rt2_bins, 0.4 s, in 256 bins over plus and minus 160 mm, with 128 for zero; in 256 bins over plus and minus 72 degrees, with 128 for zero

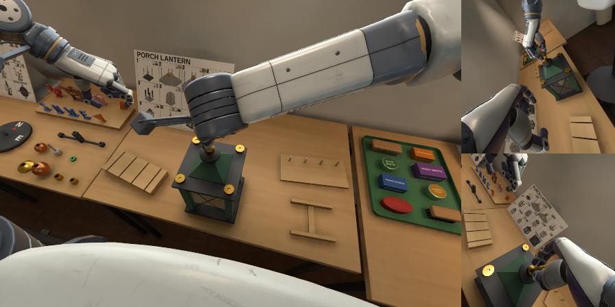R 392 142 1076, -1 1 -100, 90 43 0, 4, tips 14 39 122, 23 59 124, 6 56 123, -10 40 58, -21 40 52. L 425 393 1104, 0 0 -100, -25 97 0, 37, tips 15 -11 113, 15 -82 113, 6 -43 74, -10 -40 66, -22 -39 60. Base. Head 14 55. Camera 119 17 1451, 56 14 -82, 24 -97 0

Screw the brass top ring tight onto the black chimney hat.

0 130 128 128 128 128 47 224 128 126 128 128 129 128 128 130 128 128 129 130 127 128 130 128 128 128 128 128 128 158 128 128 128 128 128 128 128 128 128 128 128 128 128 128 128 128 128 128 128 128
